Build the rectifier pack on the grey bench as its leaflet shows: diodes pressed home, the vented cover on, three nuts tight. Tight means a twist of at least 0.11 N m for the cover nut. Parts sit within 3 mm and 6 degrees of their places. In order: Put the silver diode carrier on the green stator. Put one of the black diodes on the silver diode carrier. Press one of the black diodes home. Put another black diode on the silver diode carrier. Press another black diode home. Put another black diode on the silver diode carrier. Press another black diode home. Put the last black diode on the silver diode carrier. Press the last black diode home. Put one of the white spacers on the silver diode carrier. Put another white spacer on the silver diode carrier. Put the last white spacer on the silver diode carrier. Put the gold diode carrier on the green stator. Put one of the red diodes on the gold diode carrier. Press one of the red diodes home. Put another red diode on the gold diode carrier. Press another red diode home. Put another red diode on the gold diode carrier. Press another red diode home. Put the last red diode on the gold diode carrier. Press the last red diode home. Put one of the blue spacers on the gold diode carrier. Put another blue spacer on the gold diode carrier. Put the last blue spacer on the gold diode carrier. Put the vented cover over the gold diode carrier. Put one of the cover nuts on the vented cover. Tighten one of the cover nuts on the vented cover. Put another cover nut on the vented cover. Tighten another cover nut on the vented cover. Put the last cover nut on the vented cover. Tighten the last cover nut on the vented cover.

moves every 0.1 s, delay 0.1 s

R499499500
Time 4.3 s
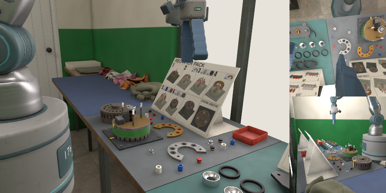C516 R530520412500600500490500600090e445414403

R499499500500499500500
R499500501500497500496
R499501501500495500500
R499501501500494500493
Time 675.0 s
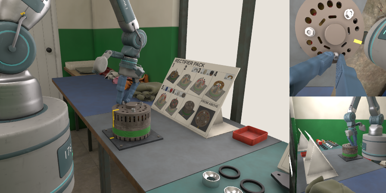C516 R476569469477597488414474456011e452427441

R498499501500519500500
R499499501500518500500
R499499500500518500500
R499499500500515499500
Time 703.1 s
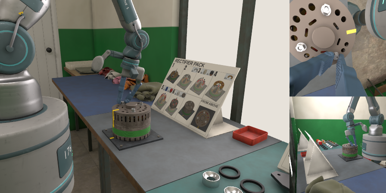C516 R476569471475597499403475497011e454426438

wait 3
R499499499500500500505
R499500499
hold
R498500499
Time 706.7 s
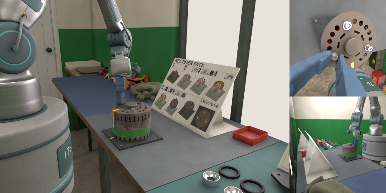C516 R477569466502597474510474404016e445425444

R501499498500482499500
R501499499500482500500
R502499499500482500500
R501499499501485500500
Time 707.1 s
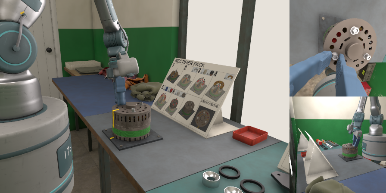C516 R478569465509597476535474410016e443424444

R500498499501489500500
R500498498500494499500
hold
hold
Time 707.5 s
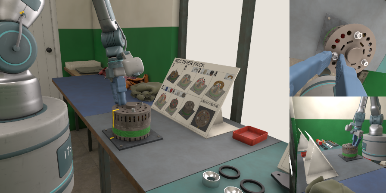C516 R478569465513597478550474418016e442423443

R499499500
R498499501500500500493
hold
hold
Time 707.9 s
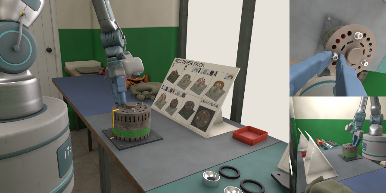C516 R478569466514597478550474418016e442423444

hold
hold
R499498500501500500497
R499498500501501500497
R499498499500504500497
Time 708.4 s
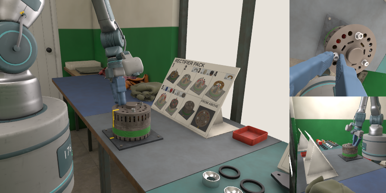C516 R478569466514597478551474418012e442423444

R498498499500509500497
R498498500500514500497
R498499500500517500497
R498499500501518500505
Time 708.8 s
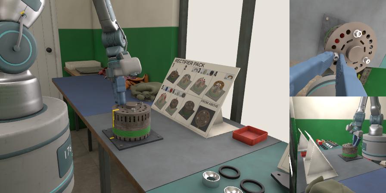C516 R478569466511597476540474412012e443424444

R498499500501518500500
R498499500500519500500
R498499500500519500500
R498499500500519500500
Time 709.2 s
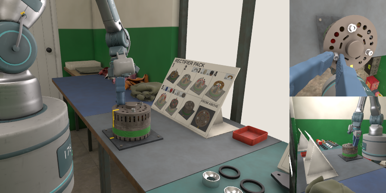C516 R477569466504597474515474405011e445425445

R498499500500519499500
R498499500500518499500
R498499500501518500500
R498499500501519500500
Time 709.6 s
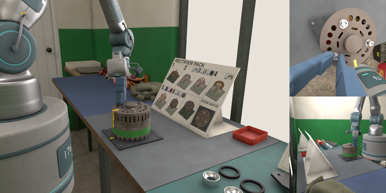C516 R476569467497597474488474404011e447426445

R498499501500519500500
R498499501500518500500
R498499501500518500500
R499499501500519500500
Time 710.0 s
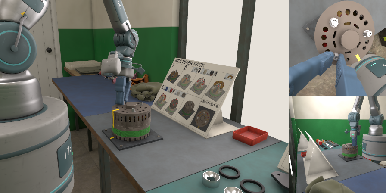C516 R476569467490597476463474411011e449427444

R499499501500519500500
R499499501500518499500
R499499501500518499500
R499499501501518500500
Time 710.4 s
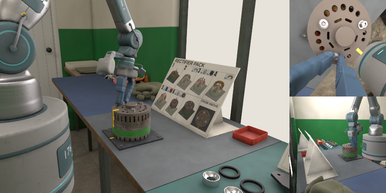C516 R476569468484596480439474425011e451427444

R499499501501518500500
R499499501500519500500
R500500501500519500500
R500500501500518500500
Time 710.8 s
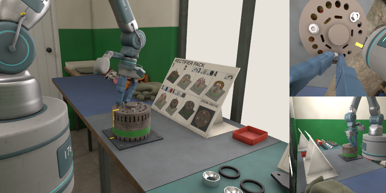C516 R476569469478597485421474444011e452427442

R500500501500518499500
R500500501500518499500
R500499501500518500500
R500499501500518500500
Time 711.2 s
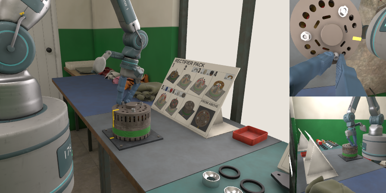C516 R476569470476597491409474468011e454427441

R500499501501518500500
R500500501501515500500
R500500500500511500500
R500500500500506499500
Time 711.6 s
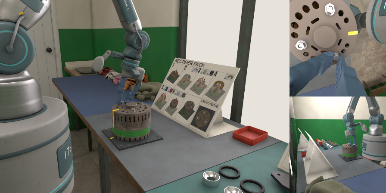C516 R476569470474596498404474492011e455427439

hold
hold
R500499499
R500499499500499500514
R500499499500499500505
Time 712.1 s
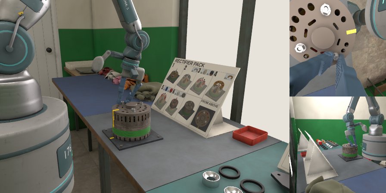C516 R476569471474597500403474498011e454426438

hold
hold
R500500499
hold
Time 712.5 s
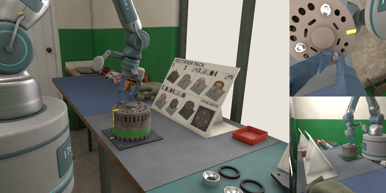C516 R476569471474596499404474497016e454426438

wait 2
R499499499
hold
R498499499
R498499499500496500500
R498498498500491500500
R498498498500486500500
R498498497500483500500
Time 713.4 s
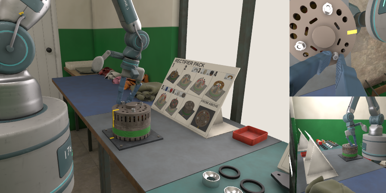C516 R476569470474597498404474491016e454426439

R498499497500482500500
R499499497500482499500
R499499497500481499500
R499499497500481500500
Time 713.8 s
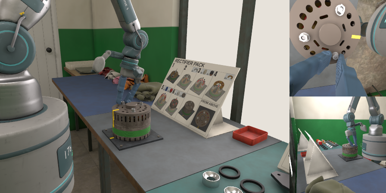C516 R475569470476597491409474467016e453427440

R499499497500482500500
R500499496500482500500
R500499496500482500500
R500499497500481500500
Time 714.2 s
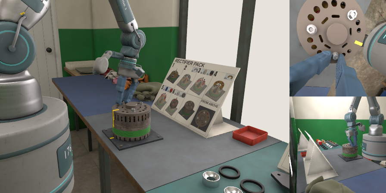C516 R475569469479597485422474443016e452427442

R500499497500481499500
R500499498500482499500
R500499498500482500500
R500498497500482500500
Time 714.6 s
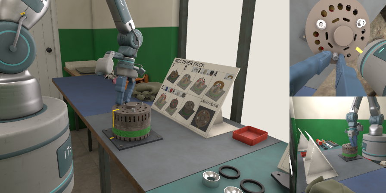C516 R475569468484597480438474426016e450427443

R501499497500482500500
R501499497500481500500
R500499498500481500500
R500499498500482499500
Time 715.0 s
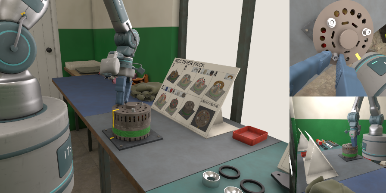C516 R476569467490597476464474410016e449427444

R500499498500482499500
R501499497500482500500
R501499497500482500500
R501499498500481500500
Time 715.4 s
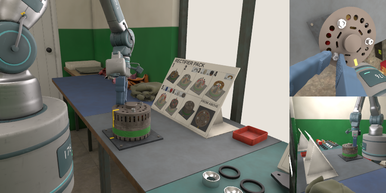C516 R476569467497597474489474404016e447426445

R500498498500481500500
R501498498500482499500
R501499498500482499500
R501499498500482500500
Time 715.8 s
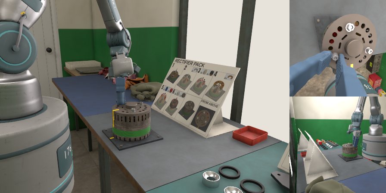C516 R477569466504597474516474405016e444425445

R501499498500482500500
R502499499500482500500
R501499499500485500500
R500499499500489500500
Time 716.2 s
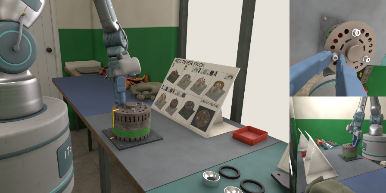C516 R478569466511597476541474413016e443424444

R500499499500494499500
hold
hold
R498498498501496500500
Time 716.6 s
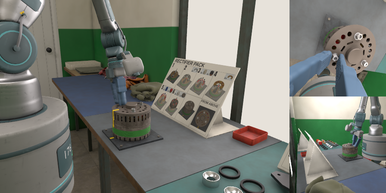C516 R478569466514596478550474418016e442424444

R498498497501493500493
R498498498501495500500
R499499499500498500500
R499499499500500500495
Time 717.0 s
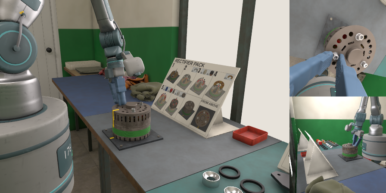C516 R478569466515597479556474421013e442423443

R499499499500500500500
R499499499500500500495
hold
hold
hold
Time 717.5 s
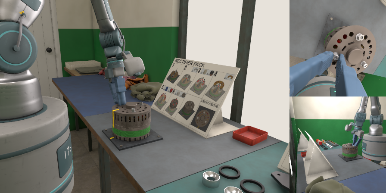C516 R478569466515597479556474421012e441423443

hold
R498499499500504500500
R498499499500509500500
R497499500501515500500
R497499500501518500500
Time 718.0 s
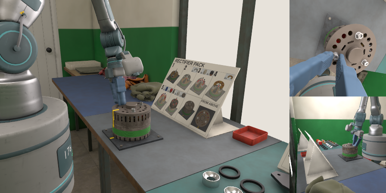C516 R478569466513597478549474417012e442423444

R497499500500519500500
R497499500500519501500
R497499500500520500500
R498499500500520500500
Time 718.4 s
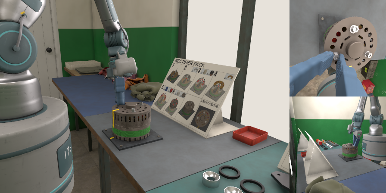C516 R477569466506597475523474406012e444424444

R498499500500519500505
R498499500501519500500
R498499500501519500500
R498499500500519500500
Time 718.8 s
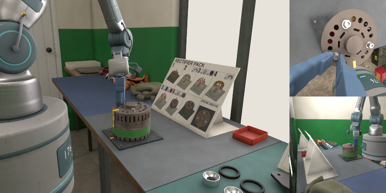C516 R476569467498597474495474403011e446425445

R498499500500520500500
R498499500500520500500
R498499500500519500500
R498499500500519499500
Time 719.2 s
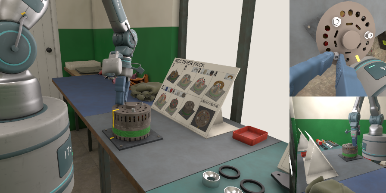C516 R476569467491597476468474409011e448426445

R498499500500519499500
R498499500500519500500
R498499500500520500500
R498499500500520500500
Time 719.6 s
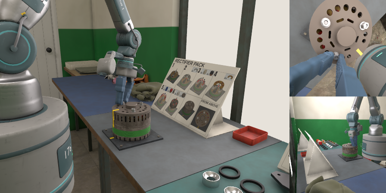C516 R475569468484597479443474422011e450427444

R498499500500519500500
R498499500500519500500
R498499500500520500500
R498498500500520500500
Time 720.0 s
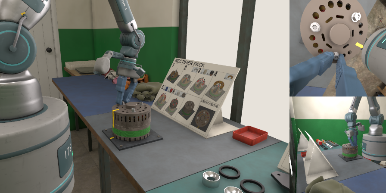C516 R475569469479597485423474442011e452427442

R499498500500519500500
R499498500500519500500
R499499500500519500500
R499499500500520500500
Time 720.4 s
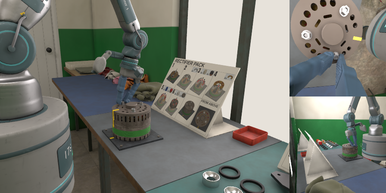C516 R476569470475597491410474466011e453427441

R499498500500520500500
R499498500500519500500
R499498499500515500500
R498498499500512500500
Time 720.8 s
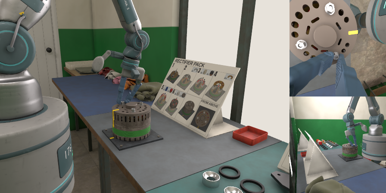C516 R476569471474597499404474493011e454426439

hold
R498498498500502500500
hold
hold
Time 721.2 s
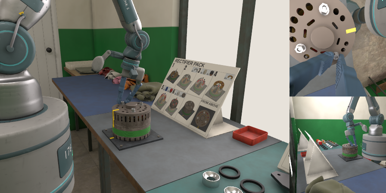C516 R476569471474597501403474501011e454426438

R499499499
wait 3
R498499498500500500515
R497499498499500500505
hold
R497499498
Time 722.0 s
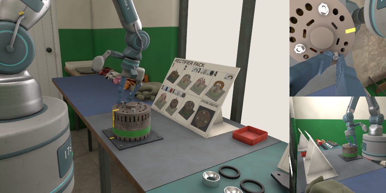C516 R476569471473596500404473501020e454426438

R498499499
R499498499500499500500
R499498499500495500500
R499499498500491500500
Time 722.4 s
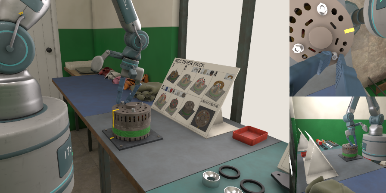C516 R475569471474596499404474500016e454426438

R498499497500487500500
R498498497500483500500
R498498497500481500500
R498499497500481500500
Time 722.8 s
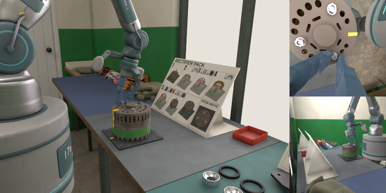C516 R475569470474596494406473479016e454427439

R498499497500482500500
R498499496500482500500
R499499496500482499500
R499499497500482499500
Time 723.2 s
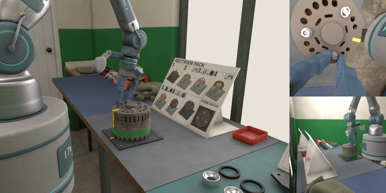C516 R475569469477596487415473455017e453427441

R499498497500481500500
R499498497500481500500
R499499497500482500500
R499499496500482500500
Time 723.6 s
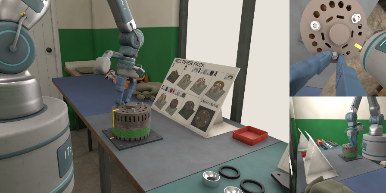C516 R475569468481596482431474433016e451427443

R500499496500482500500
R500498496500481500500
R500498497500481500500
R500499497500482500500
